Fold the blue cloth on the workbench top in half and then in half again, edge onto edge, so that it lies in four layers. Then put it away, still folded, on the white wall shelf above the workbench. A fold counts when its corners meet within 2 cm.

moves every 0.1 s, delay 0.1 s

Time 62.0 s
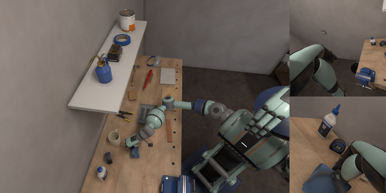C550 R480764359492600498402492480000t514538625i522550626m504549626r488547621e549738437 L595614318500600500581500559096t515512623i521394624m504394625r487393622e663629312

R527451507501506497500
R524450507500507498500
R519446507500508499500
R513444507500508500500
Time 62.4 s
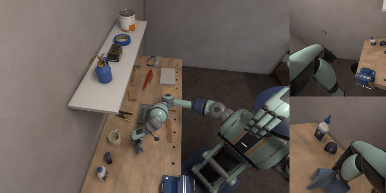C550 R490744362494600499401494489000t514538625i522550626m504549626r488547621e546732436 L595614318500600500581500559096t515512623i521394624m504394625r487393622e663629312

R509444507500508501500e485482475
R507443507500508502500e485473476
R507444506500508503500e487465481
R507444507500509503500e489460483
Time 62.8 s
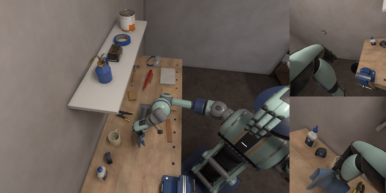C550 R492721364491600500400491501000t514538625i522550626m504549626r488547621e542721431 L595614318501600500581499559096t515512623i521394624m504394625r487393622e663629312

R506448507500508503500e492461487
R506451506500507503500e496456490 Le488503496
R506452506500507503500e501452495
R505448506500507504500e504449494
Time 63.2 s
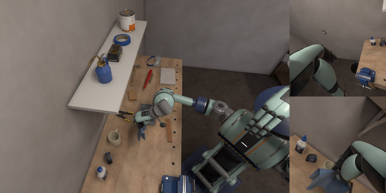C550 R494701366488599502401488512000t514538625i522550626m504549626r488547621e542703430 L595614318500600500581499559096t515512623i521394624m504394625r487393622e664629312

R505445505500505506500e505453490
R504443503501502509500e504462486
R503443502501501511500e504466484
R502443500502500511500e507465485
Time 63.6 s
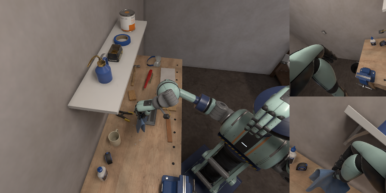C550 R495678368477597504404477516000t513538625i522550626m504549626r488547621e545685428 L595614318500600500581500559096t515512623i521394624m504394625r487393622e664629312

R501444501502500511500e510463487
R501445501502500512500e509468485
R500446502501500512500e507474482
R498449501501500511500e505479479
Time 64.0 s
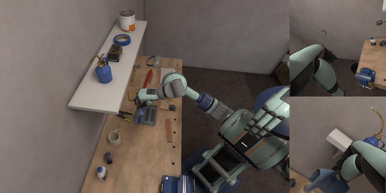C550 R494655368462592506409461515000t513538624i522550626m504549626r488547621e550671425 L595614318500600500581500559096t515512623i521394624m504394625r487393622e664629312

R495456502501500509500e504482479
R494463502501500508500
R496476502501500505500
R499488501500500503500
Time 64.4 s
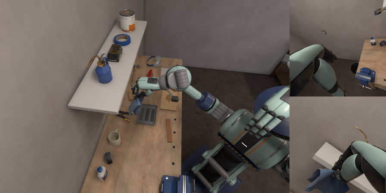C550 R491640368453588508413452515000t513538624i522550626m504549626r488547621e552665421 L595614318500600500581500559096t515512623i521394624m504394625r487393622e663629312

hold
R502500502500500501500
hold
R501500501
